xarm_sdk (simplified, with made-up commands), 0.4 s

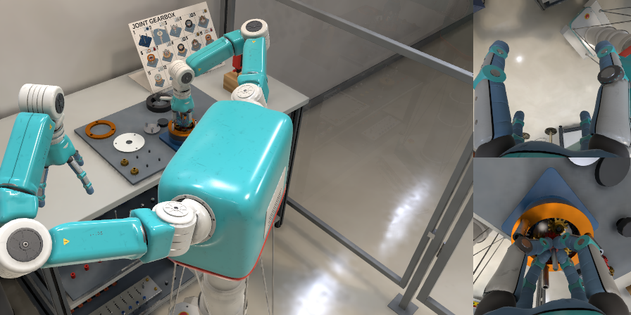R 317 -378 943, 1 -5 -100, -45 -89 4, 6, tips 0 -7 122, 10 0 120, 0 12 122, -10 0 120. L 321 270 1205, 0 0 -100, 0 -100 0, 126, tips 0 73 123, 73 0 123, 0 -73 123, -73 0 123. Base. Camera -266 888 1947, 21 -74 -64, -94 -33 6
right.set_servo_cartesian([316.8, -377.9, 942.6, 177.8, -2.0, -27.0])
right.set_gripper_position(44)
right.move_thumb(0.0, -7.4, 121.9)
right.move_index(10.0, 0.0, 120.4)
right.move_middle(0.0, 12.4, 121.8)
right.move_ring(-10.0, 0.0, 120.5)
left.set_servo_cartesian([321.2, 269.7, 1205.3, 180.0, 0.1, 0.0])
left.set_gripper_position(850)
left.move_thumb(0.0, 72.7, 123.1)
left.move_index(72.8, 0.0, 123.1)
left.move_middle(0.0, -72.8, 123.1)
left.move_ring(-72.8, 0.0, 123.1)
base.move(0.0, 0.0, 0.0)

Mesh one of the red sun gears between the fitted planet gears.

right.set_servo_cartesian([317.4, -378.0, 942.3, 177.8, -2.0, -24.7])
right.set_gripper_position(0)
right.move_thumb(0.0, -3.8, 119.9)
right.move_index(2.1, 2.0, 115.7)
right.move_middle(1.0, 0.4, 115.9)
right.move_ring(-2.8, 2.0, 116.6)
left.set_servo_cartesian([321.4, 269.5, 1205.2, 180.0, 0.0, 0.0])
